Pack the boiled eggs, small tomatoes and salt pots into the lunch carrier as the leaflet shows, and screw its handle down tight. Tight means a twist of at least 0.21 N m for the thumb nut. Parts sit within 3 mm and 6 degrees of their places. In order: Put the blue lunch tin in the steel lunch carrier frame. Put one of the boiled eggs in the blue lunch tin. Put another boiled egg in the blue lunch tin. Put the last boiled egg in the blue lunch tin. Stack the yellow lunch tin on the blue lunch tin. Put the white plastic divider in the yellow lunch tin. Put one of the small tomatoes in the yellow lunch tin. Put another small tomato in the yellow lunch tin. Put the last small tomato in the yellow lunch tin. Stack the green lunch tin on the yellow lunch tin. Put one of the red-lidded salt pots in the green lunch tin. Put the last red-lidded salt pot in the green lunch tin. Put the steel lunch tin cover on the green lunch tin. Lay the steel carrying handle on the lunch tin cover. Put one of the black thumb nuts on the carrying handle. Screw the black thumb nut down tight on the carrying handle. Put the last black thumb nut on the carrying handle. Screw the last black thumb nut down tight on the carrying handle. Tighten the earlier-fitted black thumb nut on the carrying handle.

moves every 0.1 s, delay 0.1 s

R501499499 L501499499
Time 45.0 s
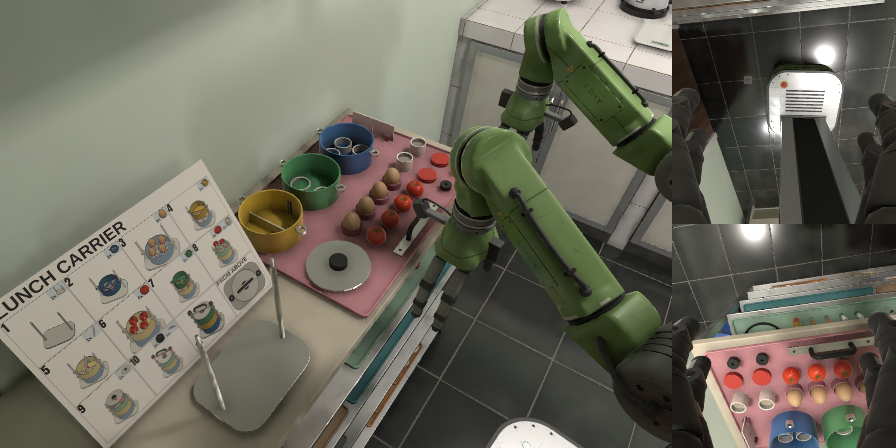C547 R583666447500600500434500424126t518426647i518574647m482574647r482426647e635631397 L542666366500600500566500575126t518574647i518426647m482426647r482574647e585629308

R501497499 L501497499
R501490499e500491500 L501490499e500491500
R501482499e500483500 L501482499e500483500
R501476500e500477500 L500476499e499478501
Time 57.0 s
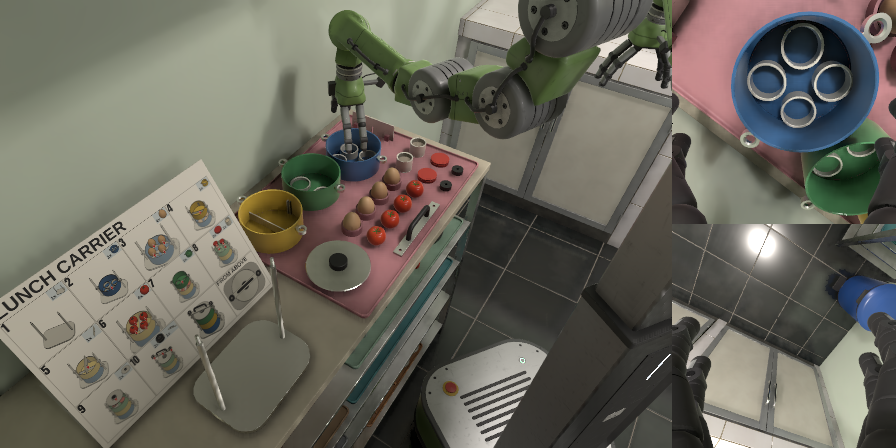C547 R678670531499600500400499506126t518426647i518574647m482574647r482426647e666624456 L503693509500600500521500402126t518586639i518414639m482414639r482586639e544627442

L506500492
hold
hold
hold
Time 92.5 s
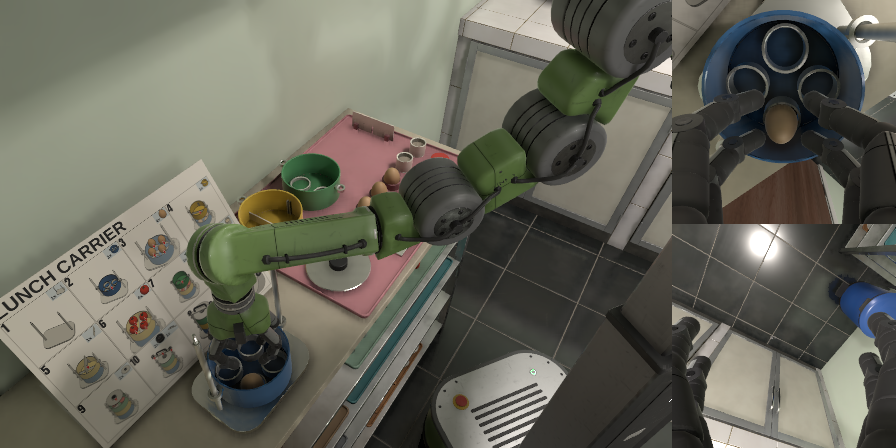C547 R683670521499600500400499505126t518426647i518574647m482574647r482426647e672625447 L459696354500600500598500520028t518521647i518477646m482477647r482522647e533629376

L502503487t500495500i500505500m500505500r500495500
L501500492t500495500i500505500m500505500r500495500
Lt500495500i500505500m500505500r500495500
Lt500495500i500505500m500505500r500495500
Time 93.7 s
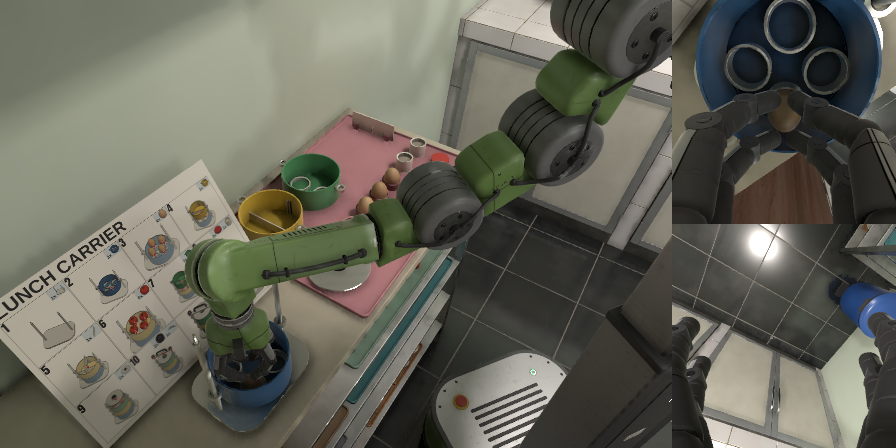C547 R683670521499600500400499505126t518426647i518574647m482574647r482426647e672625447 L459698350500600500598500520005t518510647i518489647m482490646r482510647e532629374

L502504501
L502504501
L501503500
L501503499
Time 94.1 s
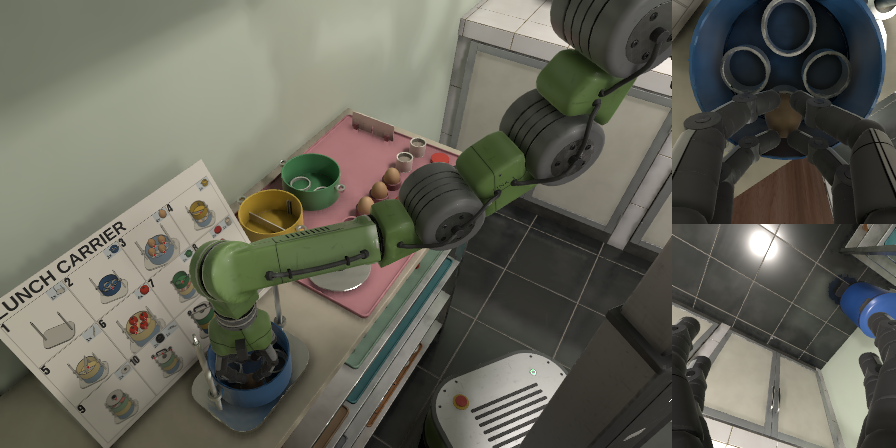C547 R683670521499600500400499505126t518426647i518574647m482574647r482426647e672625447 L459700350499600499598501520006t518511647i518489647m482490646r482511647e533630375

L501502499
L502501500
L502500502
L501500503
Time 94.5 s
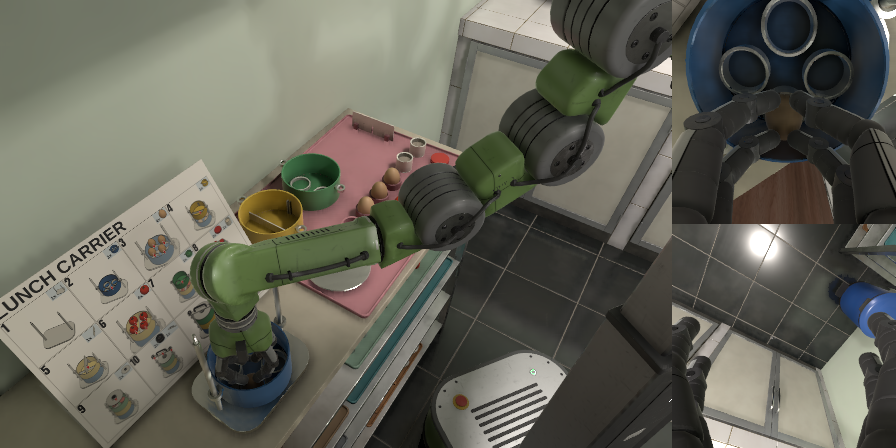C547 R683670521499600500400499505126t518426647i518574647m482574647r482426647e672625447 L459700350499600499598501520006t518511647i518489647m482490646r482511647e533630375

hold
L501500502m500499501
L501500502
L501500502
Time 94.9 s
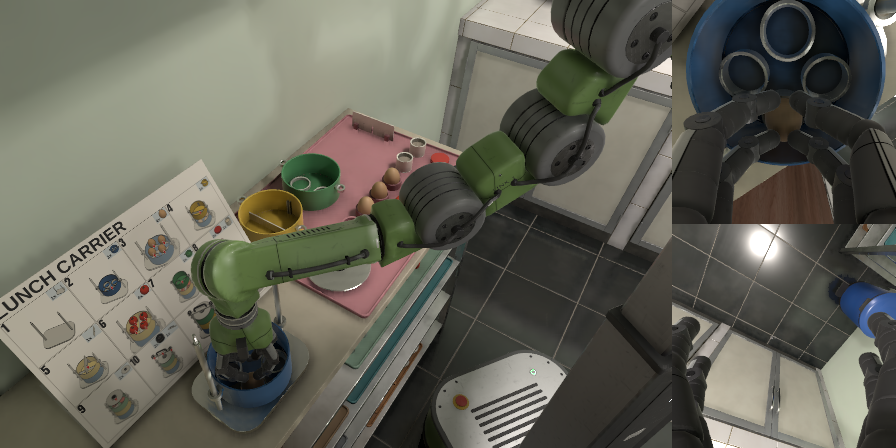C547 R683670521499600500400499505126t518426647i518574647m482574647r482426647e672625447 L459700352499600499598501520006t518511647i518489647m482489647r482511647e533630375

hold
L501499501
hold
Lm500501499
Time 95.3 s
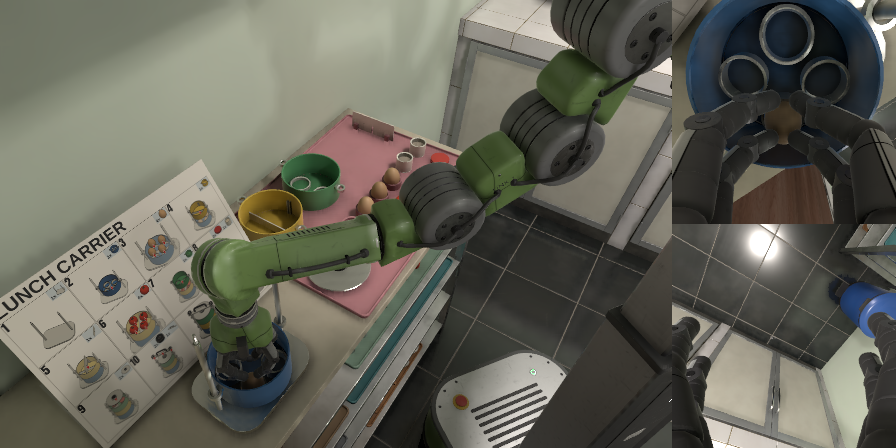C547 R683670521499600500400499505126t518426647i518574647m482574647r482426647e672625447 L459700352499600499598501520006t518511647i518489647m482488647r482511647e533630375

hold
hold
hold
L501499499
hold
